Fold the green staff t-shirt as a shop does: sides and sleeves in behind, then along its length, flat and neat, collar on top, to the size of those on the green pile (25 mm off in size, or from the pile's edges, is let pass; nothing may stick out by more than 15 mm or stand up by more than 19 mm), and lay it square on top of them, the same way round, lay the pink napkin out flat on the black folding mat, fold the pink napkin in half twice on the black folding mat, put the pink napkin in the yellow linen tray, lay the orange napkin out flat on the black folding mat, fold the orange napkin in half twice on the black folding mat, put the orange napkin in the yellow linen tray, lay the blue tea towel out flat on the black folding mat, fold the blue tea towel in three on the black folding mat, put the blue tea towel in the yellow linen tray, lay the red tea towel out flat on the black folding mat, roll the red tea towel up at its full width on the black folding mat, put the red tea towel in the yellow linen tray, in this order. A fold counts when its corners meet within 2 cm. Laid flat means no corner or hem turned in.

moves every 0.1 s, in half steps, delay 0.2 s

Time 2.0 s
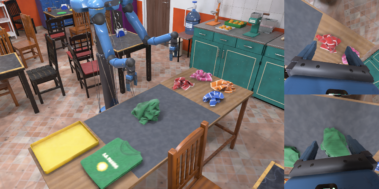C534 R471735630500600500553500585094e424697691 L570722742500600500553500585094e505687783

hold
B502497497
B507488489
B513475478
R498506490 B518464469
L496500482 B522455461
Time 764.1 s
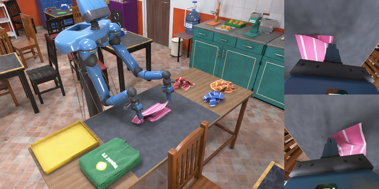C534 R489766568526595483438530573002e418754614 L550766627513597482562478425002e483727687

R530450516490498486500 L534446515488500492500
R530448516490498484500 L536444513488500494500
R530446518490498484500 L536444513488502494500
R530444518490498486500 L534446513488500492500
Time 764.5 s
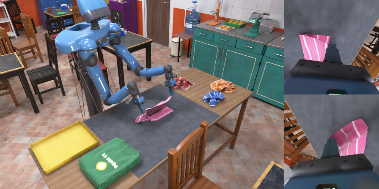C534 R496754572536590476441542569002e421753615 L557754630518595474561468427002e486726690

R528446516490498486500 L534448513488500492500
R528446514490498486500 L534448511490500492500
R528446512492498488500 L534446509492500494500
R532444513494498490500 L538442509492500496500
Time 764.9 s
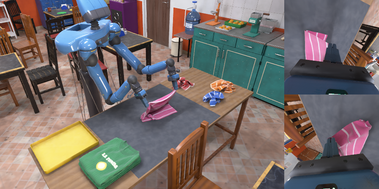C534 R503742576547583470445554564002e426752616 L565742632523591466559459430002e491723692

R536442513494498492500 L540438509492500496500
R538438513494496492500 L542436509494500494500
R538434509494496492500 L544436509494502494500
R540432505494498490500 L544434509494500494500
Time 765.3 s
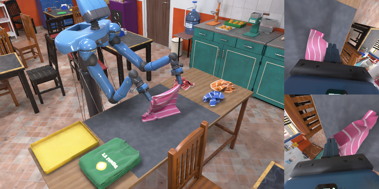C534 R510729579554578466449561560002e434748615 L573729634526588460557452433002e497716693

R542434505494498490500 L546434509494500496500
R542438505494498492500 L544436505494500496500
R538442505494498492500 L542440505492500494500
R534446505494496490500 L538446505492500494500
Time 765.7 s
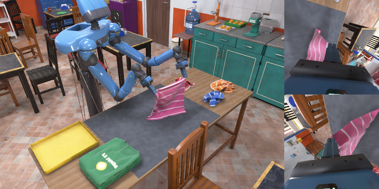C534 R519715580559572464452567556002e445741613 L583715636529585456555448435002e504705693

R530452504494496490500 L532454503494500494500
R524460502494498490500 L526460500494500494500
R516472500494498490500 L518470500494500496500
R510482500496498492500 L510480500494500496500
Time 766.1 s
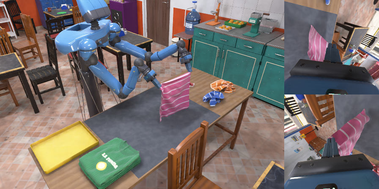C534 R527703581564567463455572552002e453735613 L592703636532582452553442438002e509694694

R504490500498498496500 L504490498496500496500
R500496500498498498500
hold
hold
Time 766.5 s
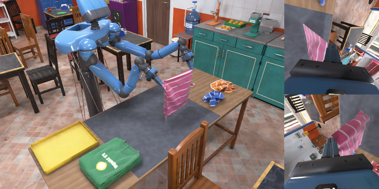C534 R530699581568562462458576550002e455734613 L595699636535579449551438440002e510691695

hold
hold
L500500502
L498498502
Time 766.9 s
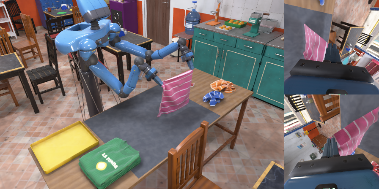C534 R530699581569562462458577549002e454734613 L595699636535579449551438440002e510691695

L498498502
hold
hold
hold
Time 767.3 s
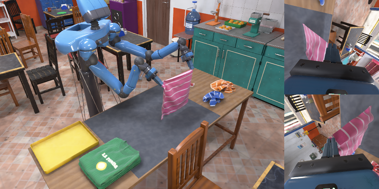C534 R530699581569562462458577549002e454734613 L595699636535579449551438440002e510691695

hold
hold
hold
hold
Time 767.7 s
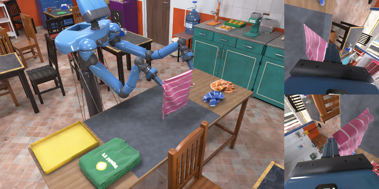C534 R530699581569562462458577549002e454734613 L595699636535579449551438440002e510691695

hold
hold
hold
hold
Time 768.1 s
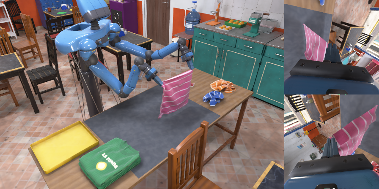C534 R530699581569562462458577549002e454734613 L595699636535579449551438440002e510691695

hold
hold
hold
hold
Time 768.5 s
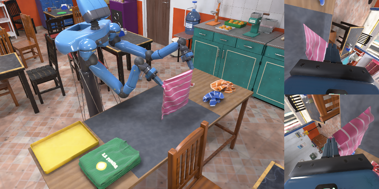C534 R530699581569562462458577549002e454734613 L595699636535579449551438440002e510691695

hold
hold
hold
hold
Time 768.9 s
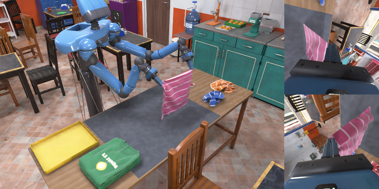C534 R530699581569562462458577549002e454734613 L595699636535579449551438440002e510691695

hold
hold
hold
hold
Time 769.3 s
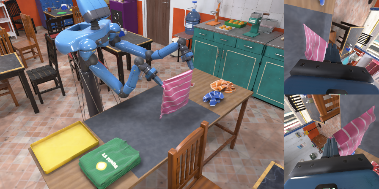C534 R530699581569562462458577549002e454734613 L595699636535579449551438440002e510691695

hold
hold
hold
hold
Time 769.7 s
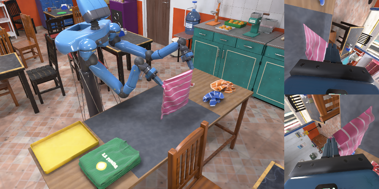C534 R530699581569562462458577549002e454734613 L595699636535579449551438440002e510691695

hold
R502500496496508504500 L502500498502498498500
R502502494490516506500 L506502496504496498500
R506506494486518506500 L508502492506496498500
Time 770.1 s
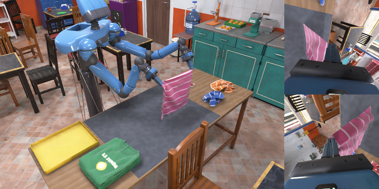C534 R530699581568562461459577549002e454734613 L595699637535579449551438440002e510691695

R510508492486516508500 L508504490506496496500
R510506492488516508500 L508504488504496496500
R510504490488518506500 L508506488504496498500
R508504492488518506500 L506504490506496498500
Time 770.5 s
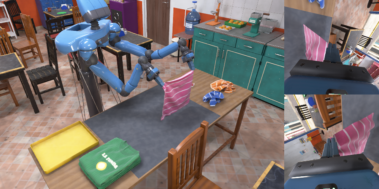C534 R531700579559561447460579547002e456733617 L597700635538580453551440439002e510689693

R502502494488516506500 L506502494506496496500
R500500498
R500500500498504502500
hold
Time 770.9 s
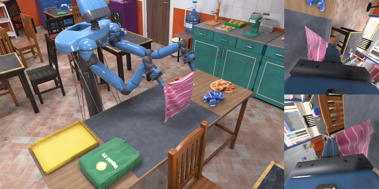C534 R533701577549559435462581545002e458732621 L598701633541581458552441438002e510687691

hold
hold
hold
hold
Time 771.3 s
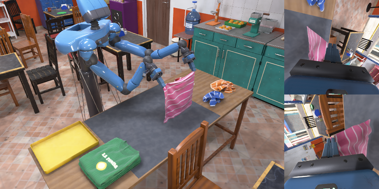C534 R533701577548559435462581545002e458732622 L598701633541581458552441438002e509687691

R498498500
hold
hold
hold
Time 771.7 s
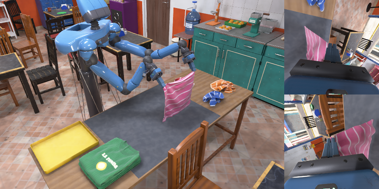C534 R533701577548559435462581545002e458732621 L598701633541581458552441438002e509687691

hold
hold
hold
hold
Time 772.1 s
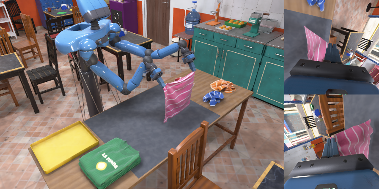C534 R533701577548559435462581545002e458732621 L598701633541581458552441438002e509687691

hold
hold
hold
hold
